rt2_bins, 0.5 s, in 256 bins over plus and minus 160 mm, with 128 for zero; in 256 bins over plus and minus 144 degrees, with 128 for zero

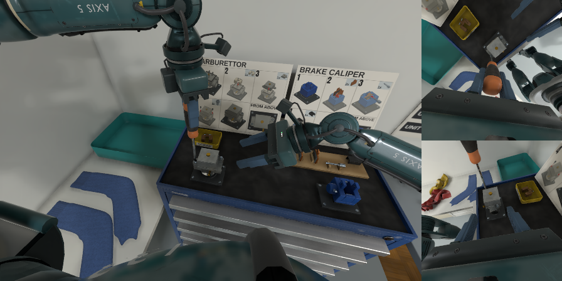R 432 15 125, -3 83 -56, 100 3 0, 66. L 414 146 230, 2 0 -100, -80 -59 -1, 29. Base. Head 15 44. Camera 108 20 472, 70 18 -70, 25 -97 0

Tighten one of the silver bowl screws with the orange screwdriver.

0 128 128 128 128 128 128 103 129 128 128 128 129 78 255 128 128 128 128 128
